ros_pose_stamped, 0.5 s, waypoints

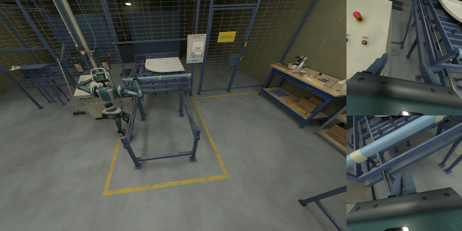R 366 -454 1076, 78 -12 -61, -18 -98 -3, 11. L 456 257 1084, 82 -1 -57, 0 -100 2, 85. Base. Camera -1604 -1075 2012, 74 2 -67, 0 -100 -3
right_pose: {position: {x: 0.3661, y: -0.4541, z: 1.0759}, orientation: {x: 0.893, y: -0.089, z: 0.439, w: 0.024}}
right_gripper: {position: 0.0108}
left_pose: {position: {x: 0.4561, y: 0.2574, z: 1.0840}, orientation: {x: 0.886, y: 0.003, z: 0.463, w: 0.008}}
left_gripper: {position: 0.0854}
base: {forward: 0.0000, left: 0.0000, turn_left: 0.000}

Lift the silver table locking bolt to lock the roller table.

right_pose: {position: {x: 0.3654, y: -0.4547, z: 1.0758}, orientation: {x: 0.893, y: -0.089, z: 0.440, w: 0.024}}
left_pose: {position: {x: 0.4555, y: 0.2580, z: 1.0840}, orientation: {x: 0.886, y: 0.006, z: 0.464, w: 0.010}}
base: {forward: 0.0945, left: -0.0165, turn_left: -0.018}
